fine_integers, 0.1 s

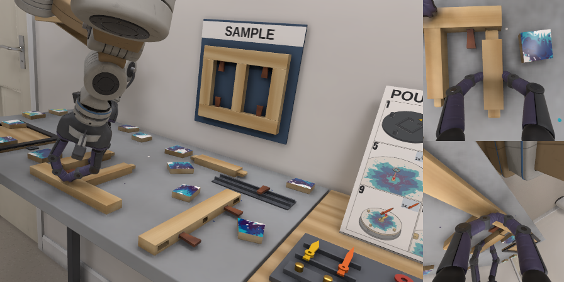R 322 21 851, -15 40 -90, -89 34 31, 0, tips 0 -1 143, 0 8 146. L 389 163 838, -38 -14 -91, -37 93 1, 29, tips 0 22 145, 0 -23 146. Base. Camera 187 -614 1125, 57 77 -28, 82 -57 10
32203,2069,85106,-16196,24969,6619,0,0,-112,14254,0,761,14601,38942,16312,83782,5206,-26787,975,2887,0,2206,14517,0,-2341,14592,0,0,0

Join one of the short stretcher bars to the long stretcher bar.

32029,1968,84089,-16221,25031,6491,0,0,2321,12584,0,-3492,11408,38315,16123,83742,5205,-26772,962,1391,0,-803,13112,0,2049,12096,-3,4,1
